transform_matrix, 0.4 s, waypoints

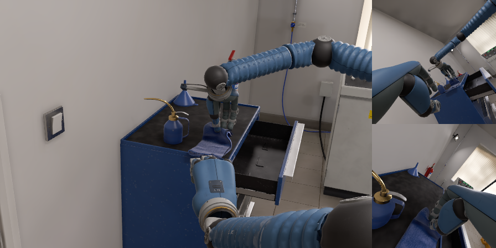R 775 -453 228, 0 -18 -98, 0 -98 18, 0, tips 26 60 198, 37 83 201, 7 82 198, -22 81 194. L 649 73 247, 32 -70 -64, -27 58 -77, 35, tips 26 -45 198, 37 -105 200, 7 -105 199, -22 -106 194. Camera 412 1042 840, 30 -88 -37, -94 -33 4
right matrix: 1.000 0.000 0.000 0.775 0.000 -0.984 -0.177 -0.453 0.000 0.177 -0.984 0.228; gripper: 0.000; thumb: 0.026 0.060 0.198; index: 0.037 0.083 0.201; middle: 0.007 0.082 0.198; ring: -0.022 0.081 0.194
left matrix: -0.907 -0.269 0.324 0.649 -0.421 0.581 -0.697 0.073 -0.001 -0.769 -0.640 0.247; gripper: 0.035; thumb: 0.026 -0.045 0.198; index: 0.037 -0.105 0.200; middle: 0.007 -0.105 0.199; ring: -0.022 -0.106 0.194

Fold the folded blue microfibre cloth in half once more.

right matrix: 1.000 0.002 -0.001 0.776 0.002 -0.949 -0.316 -0.395 -0.002 0.316 -0.949 0.220; thumb: 0.030 0.092 0.185; index: 0.035 0.061 0.192; middle: 0.008 0.075 0.194; ring: -0.022 0.080 0.193
left matrix: -0.907 -0.268 0.324 0.650 -0.421 0.580 -0.698 0.074 -0.001 -0.769 -0.639 0.247; gripper: 0.034
